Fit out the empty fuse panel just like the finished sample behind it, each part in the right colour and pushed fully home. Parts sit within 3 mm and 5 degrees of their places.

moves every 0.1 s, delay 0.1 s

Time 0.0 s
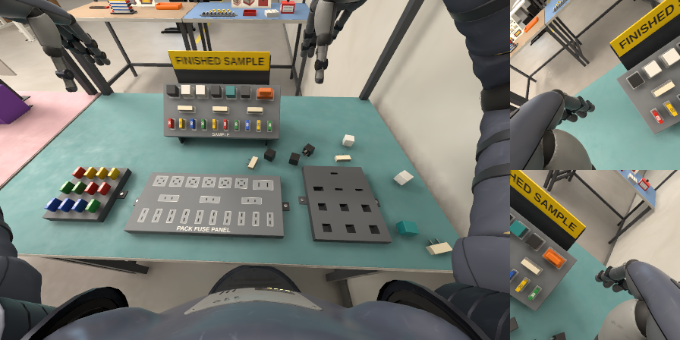C554 R530536343500600500499500600096t515488623i521606624m504606625r487607622l472604602e598530307 L415540344500600500502500400096t515512623i521394624m504394625r487393622l472396602e380554286 E499553

hold
E510500
E535501
E568503
E598504
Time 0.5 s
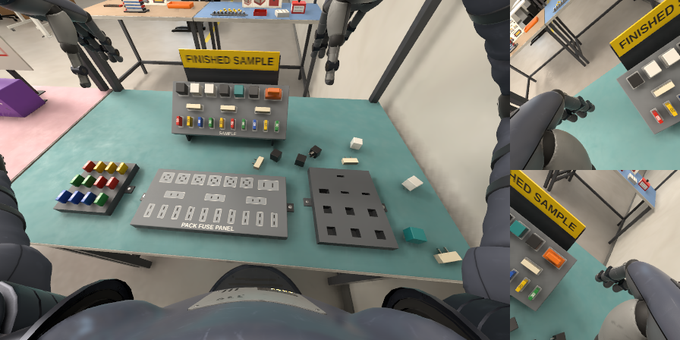C554 R543536339500600500511500599096t515488623i521606624m504606625r487607622l472604602e607530295 L429540354500600500490500401096t515512623i521394624m504394625r487393622l472396602e387554300 E506554

E616505
E616504
E598504
E564502
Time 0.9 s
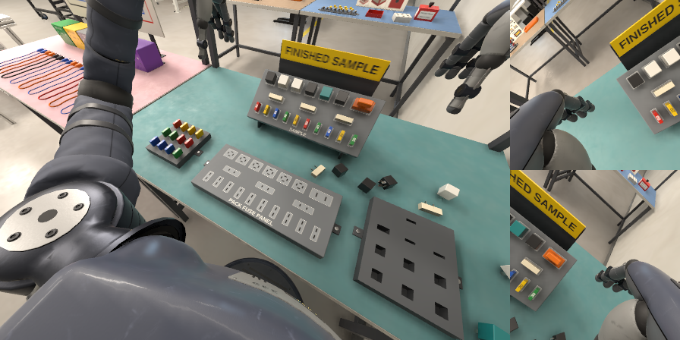C555 R588536308500600500556500583096t515488623i521606624m504606625r487607622l472604602e624530239 L494540374500600500445500417096t515512623i521394624m504394625r487393622l472396602e432554346 E533555

hold
hold
hold
hold
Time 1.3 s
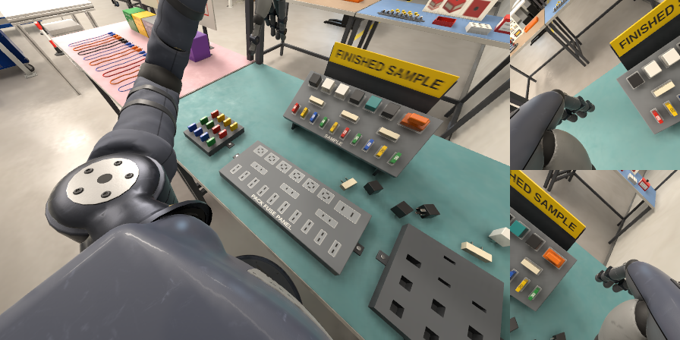C555 R596535297500600500565500576096t515488623i521606624m504606625r487607622l472604602e624530225 L510540374500600500436500424096t515512623i521394624m504394625r487393622l472396602e445554353 E540555

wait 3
E489500
E466500
E434500
E401500
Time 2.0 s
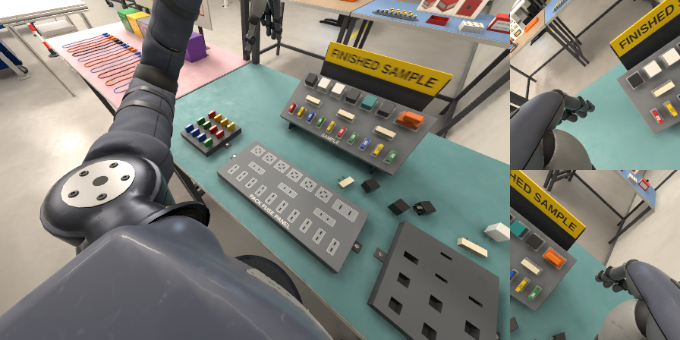C555 R591535304500600500559500581096t515488623i521606624m504606625r487607622l472604602e624530235 L499540374500600500442500419096t515512623i521394624m504394625r487393622l472396602e436554348 E536555

E374500
E356500
E348500
E350500
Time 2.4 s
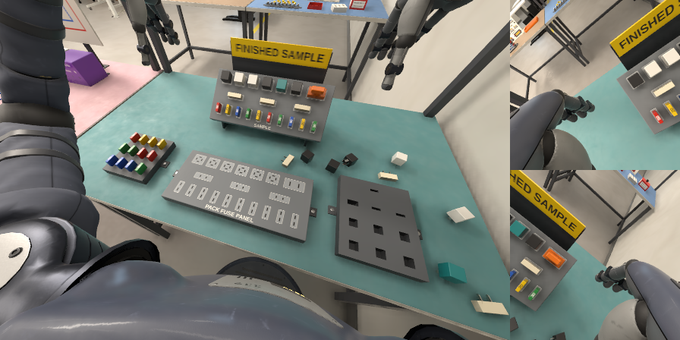C555 R541535340500600500509500600096t515488623i521606624m504606625r487607622l472604602e606530297 L427540353500600500492500400096t515512623i521394624m504394625r487393622l472396602e386554298 E505555

E363500
E386500
E418500
E452500
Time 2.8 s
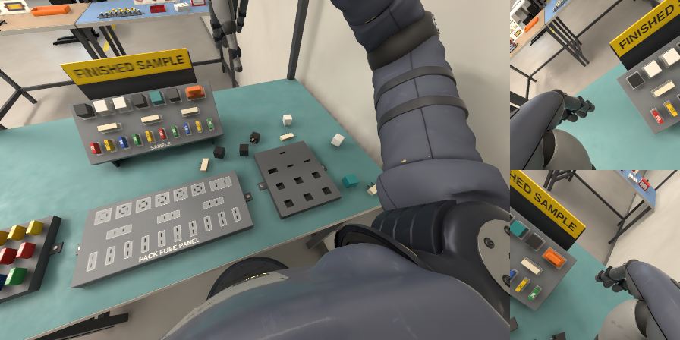C555 R476535344500600500453500588096t515488623i521606624m504606625r487607622l472604602e553530343 L373540292500600500547500412096t515512623i521394624m504394625r487393622l472396602e368554225 E472555

hold
hold
hold
hold
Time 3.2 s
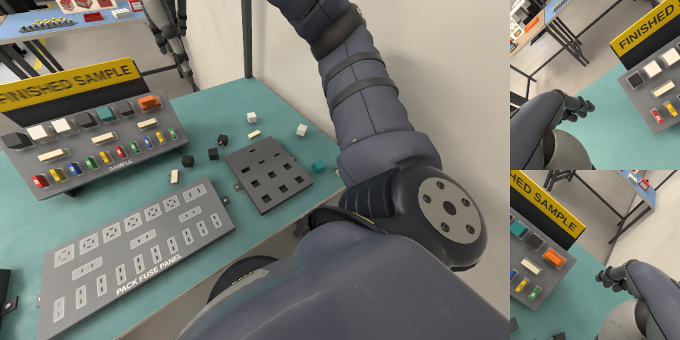C555 R463535341500600500443500582096t515488623i521606624m504606625r487607622l472604602e540530348 L367540277500600500557500418096t515512623i521394624m504394625r487393622l472396602e370554209 E465555

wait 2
E503499
E521494
E551486
E584477
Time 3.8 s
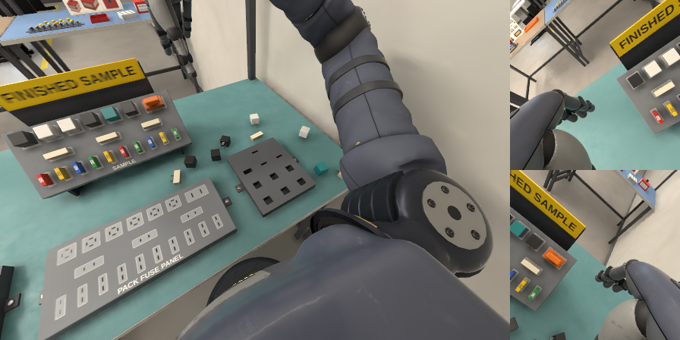C554 R468536342500600500447500585096t515488623i521606624m504606625r487607622l472604602e545530347 L369540283500600500554500416096t515512623i521394624m504394625r487393622l472396602e369554215 E467554

E605470
E607469
E589474
E557484
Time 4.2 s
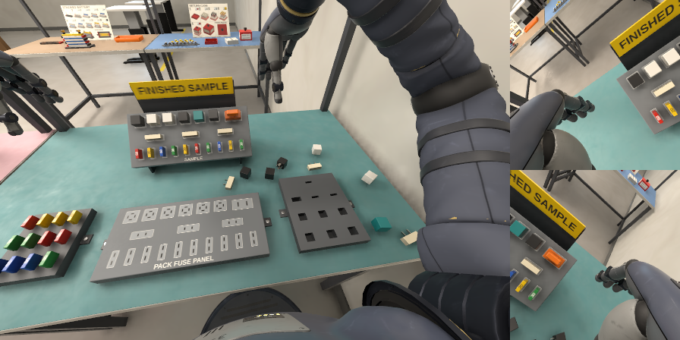C547 R521538343500600500491500600096t515488623i521606624m504606625r487607622l472604602e592532313 L406542335500600500510500400096t515512623i521394624m504394625r487393622l472396602e376557274 E494547

hold
hold
hold
hold
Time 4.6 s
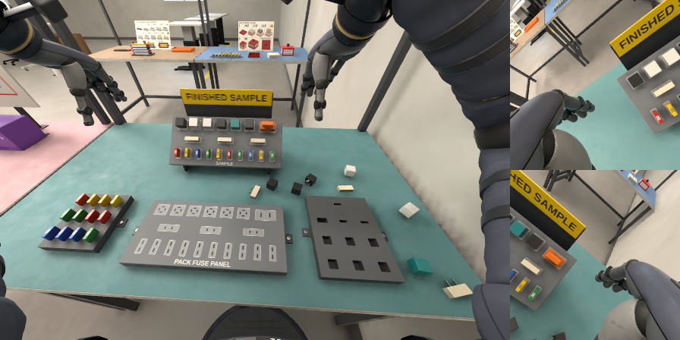C545 R532539341500600500501500600096t515488623i521606624m504606625r487607622l472604602e600533303 L417543344500600500500500400096t515512623i521394624m504394625r487393622l472396602e381557286 E500545

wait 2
B499500500
B491500500
B477500500
B461500500
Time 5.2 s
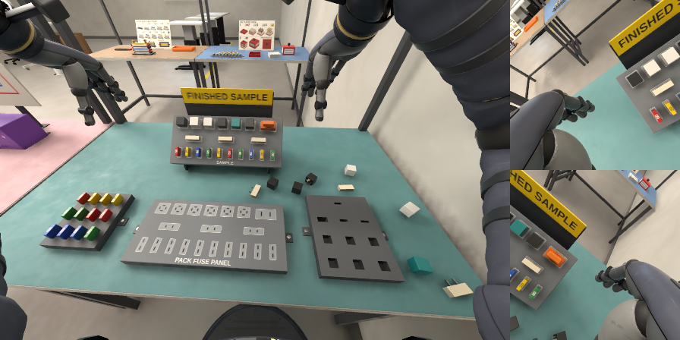C546 R532539340500600499501501600096t515488623i521606624m504606625r487607622l472604602e600533301 L417544344500600499500499400096t515512623i521394624m504394625r487393622l472396602e381557284 E500545

B451500499
B446500499
B448500499
B457500500
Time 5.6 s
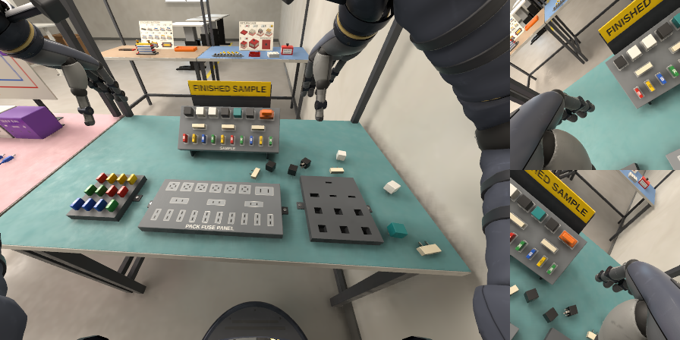C545 R532538341500600500501500600096t515488623i521606624m504606625r487607622l472604602e600533304 L417543344500600500500500400096t515512623i521394624m504394625r487393622l472396602e381557287 E500545

B471500500
B486500500
hold
hold
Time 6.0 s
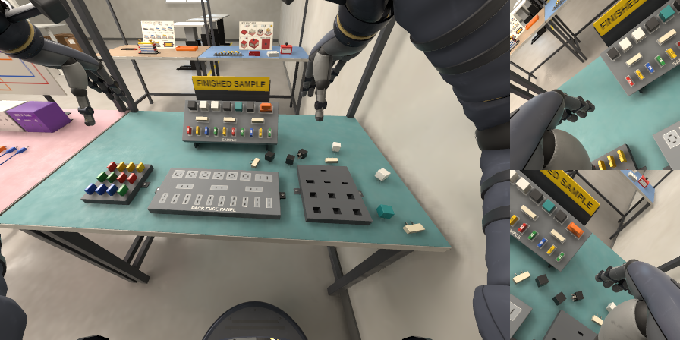C545 R532539341500600500501500600096t515488623i521606624m504606625r487607622l472604602e600533304 L417543344500600500500500400096t515512623i521394624m504394625r487393622l472396602e381557287 E500545

hold
hold
hold
hold
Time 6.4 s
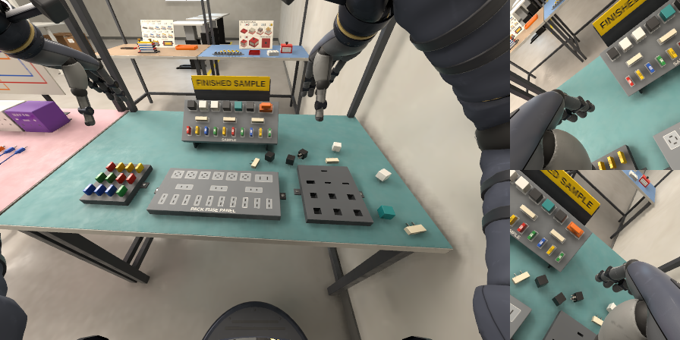C545 R532539341500600500501500600096t515488623i521606624m504606625r487607622l472604602e600533303 L417543344500600500500500400096t515512623i521394624m504394625r487393622l472396602e381557287 E500545

hold
hold
hold
L500499499
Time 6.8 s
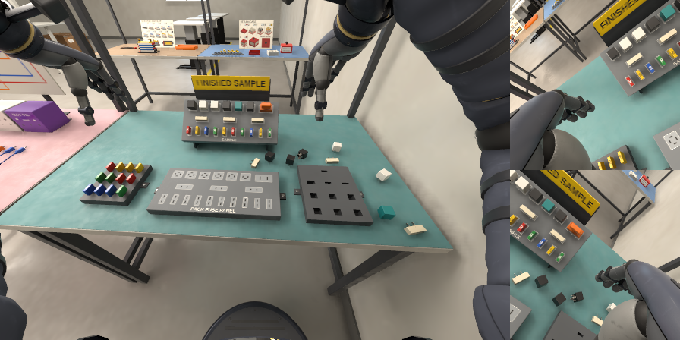C545 R532539341500600500501500600096t515488623i521606624m504606625r487607622l472604602e600533303 L417543344500600500500500400096t515512623i521394624m504394625r487393622l472396602e381557286 E500545

R500496500e500496500 L500496500e500496500
R500490500e500490500 L500490500e500490500
R500483500e500483500 L500483500e500483500
R500476499e499478500 L500477499e501478501
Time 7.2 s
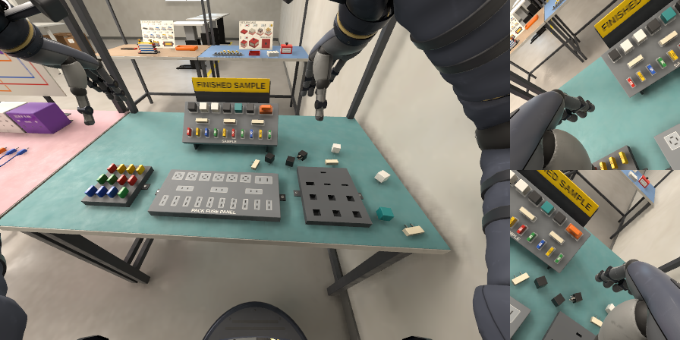C545 R532538341500600500501500600096t515488623i521606624m504606625r487607622l472604602e600533303 L417543344500600500500500400096t515512623i521394624m504394625r487393622l472396602e381557286 E500545

R500473499e499476500 L500473499e502476502
R500475500e499477500 L501475500e501476502
R500479500e500479500 L501479500e500479500
R500480500e500479500 L500480500e500480500
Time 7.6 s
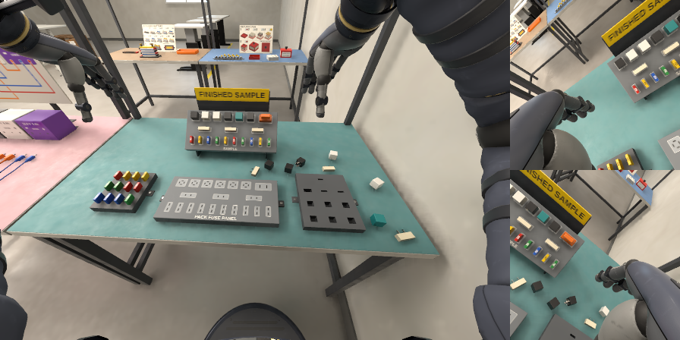C545 R532537341500600500501500600096t515488623i521606624m504606625r487607622l472604602e599532303 L417541344500600500500500400096t515512623i521394624m504394625r487393622l472396602e381556287 E500545

R500479500e501479500 L500479500e500479500
R500478500e501479500 L500479500e500478500
R501479500e501479500 L500479500e499478499
R501482500e501480500 L500481500e498480498
